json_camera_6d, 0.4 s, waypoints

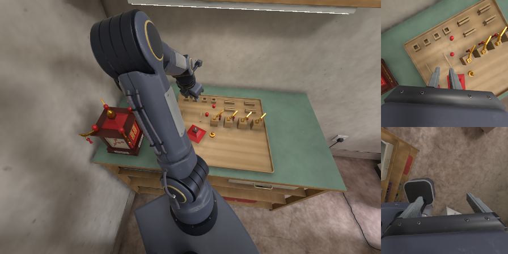R 545 467 131, 0 57 82, 47 72 -51, 110. L 19 -140 769, 24 33 92, 75 54 -39, 22. Base. Head 62 55. Camera 723, 0 -57 -82
{"right": {"position": [0.545, 0.467, 0.131], "rotation": [0.883, -0.384, 0.271, 0.470, 0.722, -0.507], "gripper": 0.110}, "left": {"position": [0.019, -0.140, 0.769], "rotation": [0.618, -0.777, 0.117, 0.749, 0.538, -0.386], "gripper": 0.022}, "base": [0.000, 0.000, 0.000], "head": [1.081, 0.959]}

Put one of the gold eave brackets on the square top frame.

{"right": {"position": [0.546, 0.467, 0.131], "rotation": [0.883, -0.384, 0.271, 0.470, 0.723, -0.506], "gripper": 0.110}, "left": {"position": [0.114, -0.083, 0.787], "rotation": [0.712, -0.701, -0.038, 0.611, 0.645, -0.458], "gripper": 0.022}, "base": [0.000, 0.000, 0.000], "head": [1.081, 0.959]}
